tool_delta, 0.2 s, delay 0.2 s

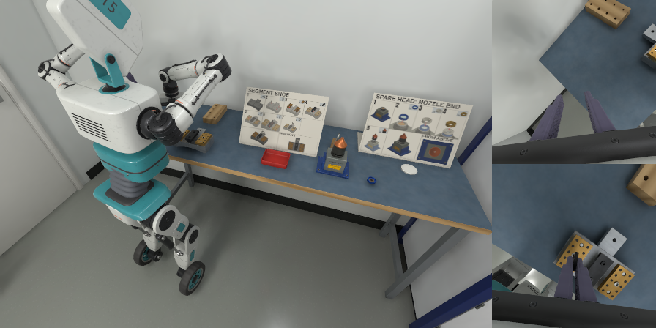R -356 661 1058, 0 100 1, 99 0 13, 5. L -613 494 1237, 20 91 37, 55 21 -81, 44. Base. Camera 779, 0 67 75, 100 0 0

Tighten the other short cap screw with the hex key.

R500500500500500541495 L500500500 B500500500
